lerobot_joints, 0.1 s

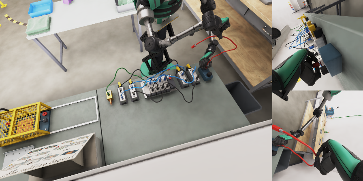R joints 61 31 -27 92 93 -88 -89, 526 -83 423, 57 36 -74, -53 85 1, 0, tips 17 38 108, 19 53 109, 7 46 62, -10 43 56, -22 42 51. L joints 42 28 -71 70 -28 27 -9, 546 -35 78, 83 -49 -28, 51 86 0, 0, tips 16 -36 106, 19 -54 109, 7 -45 63, -10 -43 56, -22 -42 51. Torso joints 370. Base. Camera 705 -821 992, -40 23 -89, 65 75 -9
{"right_j1.pos": 61.5, "right_j2.pos": 30.6, "right_j3.pos": -27.4, "right_j4.pos": 92.4, "right_j5.pos": 93.0, "right_j6.pos": -88.4, "right_j7.pos": -88.7, "right_grip.pos": 0, "right_thumb_x.pos": 17.5, "right_thumb_y.pos": 38.3, "right_thumb_z.pos": 107.5, "right_index_x.pos": 18.8, "right_index_y.pos": 52.7, "right_index_z.pos": 109.1, "right_middle_x.pos": 6.8, "right_middle_y.pos": 45.6, "right_middle_z.pos": 62.3, "right_ring_x.pos": -10.4, "right_ring_y.pos": 43.1, "right_ring_z.pos": 55.6, "right_little_x.pos": -21.9, "right_little_y.pos": 41.7, "right_little_z.pos": 50.5, "left_j1.pos": 42.2, "left_j2.pos": 27.9, "left_j3.pos": -70.9, "left_j4.pos": 70.2, "left_j5.pos": -27.5, "left_j6.pos": 26.9, "left_j7.pos": -9.0, "left_grip.pos": 0, "left_thumb_x.pos": 15.8, "left_thumb_y.pos": -35.9, "left_thumb_z.pos": 105.6, "left_index_x.pos": 19.1, "left_index_y.pos": -53.8, "left_index_z.pos": 108.5, "left_middle_x.pos": 6.8, "left_middle_y.pos": -45.0, "left_middle_z.pos": 62.8, "left_ring_x.pos": -9.7, "left_ring_y.pos": -42.8, "left_ring_z.pos": 56.0, "left_little_x.pos": -21.7, "left_little_y.pos": -41.6, "left_little_z.pos": 51.0, "t1.pos": 370.3, "forward.pos": 0.0, "left.pos": 0.0, "turn_left.pos": 0.0}

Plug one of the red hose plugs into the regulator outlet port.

{"right_j1.pos": 61.4, "right_j2.pos": 30.7, "right_j3.pos": -27.4, "right_j4.pos": 92.5, "right_j5.pos": 93.0, "right_j6.pos": -88.4, "right_j7.pos": -88.6, "right_grip.pos": 0, "right_thumb_x.pos": 18.4, "right_thumb_y.pos": 48.4, "right_thumb_z.pos": 101.6, "right_index_x.pos": 20.9, "right_index_y.pos": 43.5, "right_index_z.pos": 103.0, "right_middle_x.pos": 6.8, "right_middle_y.pos": 45.7, "right_middle_z.pos": 62.3, "right_ring_x.pos": -10.7, "right_ring_y.pos": 43.4, "right_ring_z.pos": 55.5, "right_little_x.pos": -21.4, "right_little_y.pos": 41.7, "right_little_z.pos": 50.4, "left_j1.pos": 42.2, "left_j2.pos": 28.0, "left_j3.pos": -71.0, "left_j4.pos": 70.5, "left_j5.pos": -27.6, "left_j6.pos": 26.6, "left_j7.pos": -8.9, "left_grip.pos": 0, "left_thumb_x.pos": 19.9, "left_thumb_y.pos": -52.6, "left_thumb_z.pos": 96.3, "left_index_x.pos": 22.1, "left_index_y.pos": -37.9, "left_index_z.pos": 97.3, "left_middle_x.pos": 6.8, "left_middle_y.pos": -45.0, "left_middle_z.pos": 62.9, "left_ring_x.pos": -9.8, "left_ring_y.pos": -42.3, "left_ring_z.pos": 55.9, "left_little_x.pos": -21.3, "left_little_y.pos": -41.1, "left_little_z.pos": 51.3, "t1.pos": 370.3, "forward.pos": 0.1, "left.pos": 0.1, "turn_left.pos": 0.0}
